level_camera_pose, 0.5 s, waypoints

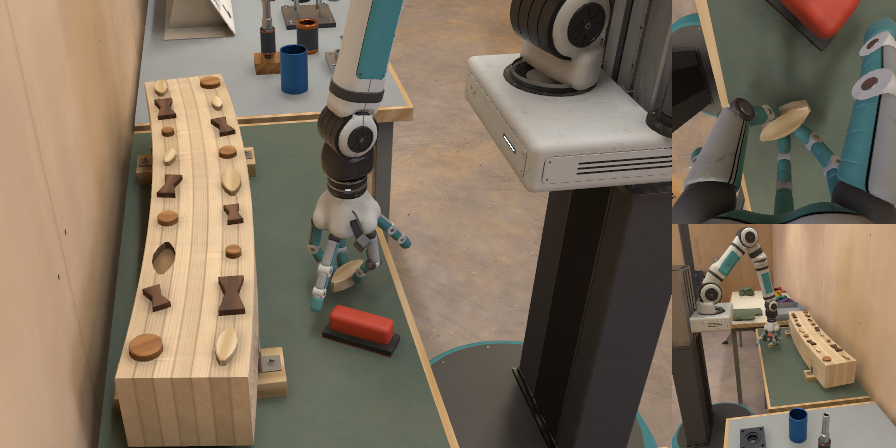R 18 790 1050, 0 100 1, -75 0 67, 28, tips 0 -23 146, 109 -35 133, 11 18 146, -13 18 146, -108 -35 134. Base. Camera 826, 0 56 83, 100 0 0
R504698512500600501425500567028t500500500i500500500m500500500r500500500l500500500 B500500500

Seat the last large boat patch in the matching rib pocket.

R492675506501600501413500549013t500517491i489504508m492487493r508488493l508502506
